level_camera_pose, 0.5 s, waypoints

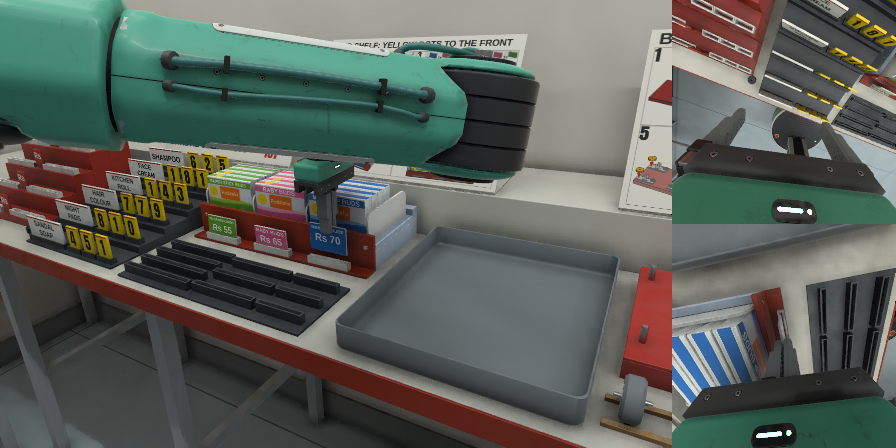R -30 322 792, 0 100 1, -53 1 -85, 2. L -584 124 995, 0 100 0, 95 0 -33, 110. Base. Camera 1226, -2 38 93, 100 5 0
R493581448500600501447501415002 L354531499500600500595500467110 B500500500

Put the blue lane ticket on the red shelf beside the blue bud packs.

R492584448500600501446501416000
